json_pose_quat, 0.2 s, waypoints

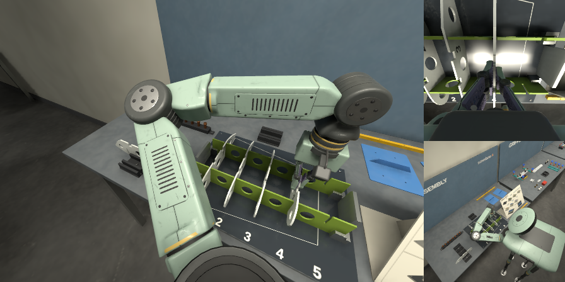R 530 -143 81, 0 0 -100, -19 -98 0, 4. Base. Head 15 43. Camera 236 22 458, 70 19 -69, 26 -97 0
{"arm": {"position": [0.530, -0.143, 0.081], "rotation": [0.001, -0.995, 0.097, 0.001], "gripper": 0.004}, "base": [0.000, 0.000, 0.000], "head": [0.265, 0.756]}

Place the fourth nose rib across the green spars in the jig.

{"arm": {"position": [0.530, -0.143, 0.066], "rotation": [-0.001, -0.996, 0.090, 0.001], "gripper": 0.000}}
